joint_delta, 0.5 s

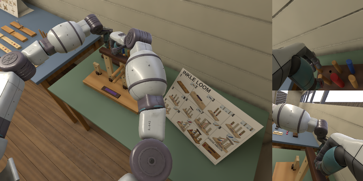R joints 132 -7 -77 50 116 -55 -21, 801 413 1084, -11 34 -94, 24 92 30, 0, tips 19 57 150, 26 67 156, 9 56 79. L joints 132 59 -92 61 64 -68 50, 911 688 930, 0 0 -100, -73 -69 0, 30, tips 21 -32 153, 33 -83 155, 9 -84 155. Torso joints 283. Base. Camera 479 -179 1637, 36 46 -81, 77 -64 -3

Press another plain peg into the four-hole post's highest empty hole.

R489491495488496503489500t506521491i505469486m500500500 L488495501488501511498499t500500501i500500499 B500500500
